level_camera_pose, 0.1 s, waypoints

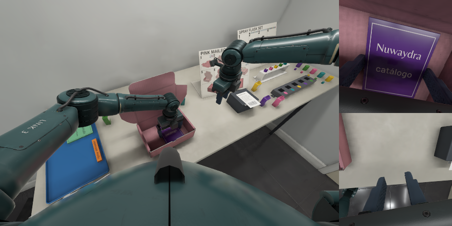R 228 396 415, 14 99 9, 75 -16 64, 34. L 4 582 369, 0 100 -1, 87 0 48, 104. Base. Head 0 50. Camera 597, 0 77 64, 100 0 0
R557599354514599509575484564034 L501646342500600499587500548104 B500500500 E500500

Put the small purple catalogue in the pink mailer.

R557599354514599509576483563034 L501646342500600500588500548110 E501500
